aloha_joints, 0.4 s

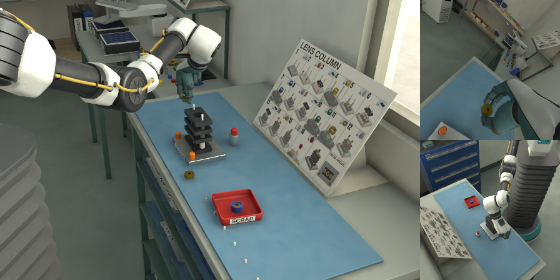R joints 53 10 50 33 -78 -48, 660 -250 993, 1 0 -100, 74 67 0, 19, tips 15 29 124, 25 63 126, 6 63 125, -10 42 56, -22 41 51. Torso joints 459. Base. Camera -526 -709 1593, 82 27 -51, 31 -95 1
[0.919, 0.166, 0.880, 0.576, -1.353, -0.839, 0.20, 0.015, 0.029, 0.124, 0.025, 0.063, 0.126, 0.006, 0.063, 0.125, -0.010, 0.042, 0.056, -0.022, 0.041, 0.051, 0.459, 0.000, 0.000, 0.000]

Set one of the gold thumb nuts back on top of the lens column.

[0.976, 0.243, 0.889, 0.739, -1.595, -1.097, 0.05, 0.017, 0.040, 0.121, 0.023, 0.057, 0.124, 0.006, 0.059, 0.123, -0.011, 0.042, 0.056, -0.022, 0.041, 0.051, 0.459, 0.000, 0.000, 0.000]
